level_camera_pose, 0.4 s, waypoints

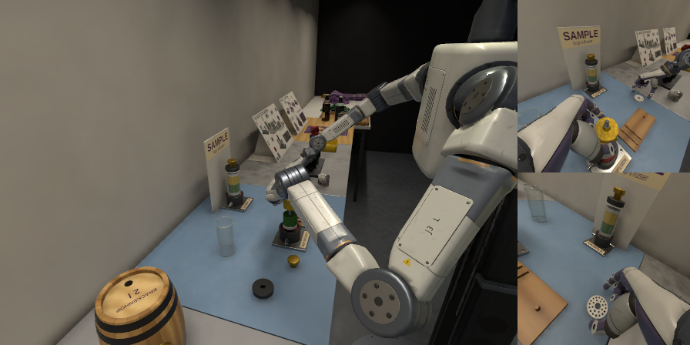R 134 566 1055, -3 95 -31, -100 0 8, 41, tips 15 8 124, 15 86 125, 6 43 74, -10 40 66, -22 39 60. L 85 446 752, 41 80 43, 72 0 -69, 27, tips 15 -18 124, 15 -74 125, 6 -45 62, -10 -43 55, -22 -42 51. Base. Camera 608, -1 42 91, 100 4 0
R533641514497595469400500508041t500500500i500500500m500500500r500500500l500500500 L521611438541580543572500431027t500500500i500500500m500500500r500500500l500500500 B500500500

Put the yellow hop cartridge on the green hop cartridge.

Ri500501500m500500499l500500499 L521614438541580543572500431012t501489498i501512498l501501500
